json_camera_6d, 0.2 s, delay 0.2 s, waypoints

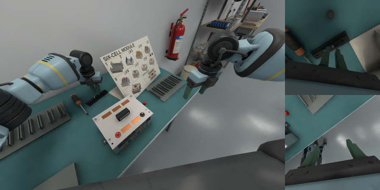R 236 -6 437, 0 68 73, 94 -26 24, 80. L -288 -28 598, 0 69 73, 99 -11 11, 17. Base. Head -9 47. Camera 476, 0 -68 -73
{"right": {"position": [0.236, -0.006, 0.437], "rotation": [-0.353, -0.683, 0.639, 0.936, -0.260, 0.239], "gripper": 0.080}, "left": {"position": [-0.288, -0.028, 0.598], "rotation": [-0.161, -0.717, 0.678, 0.987, -0.114, 0.113], "gripper": 0.017}, "base": [0.000, 0.000, 0.000], "head": [-0.151, 0.821]}

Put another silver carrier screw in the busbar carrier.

{"right": {"position": [0.236, -0.006, 0.437], "rotation": [-0.353, -0.683, 0.639, 0.935, -0.259, 0.240], "gripper": 0.080}, "left": {"position": [-0.288, -0.028, 0.599], "rotation": [-0.174, -0.722, 0.670, 0.985, -0.118, 0.128], "gripper": 0.017}, "base": [0.000, 0.000, 0.000], "head": [-0.151, 0.821]}
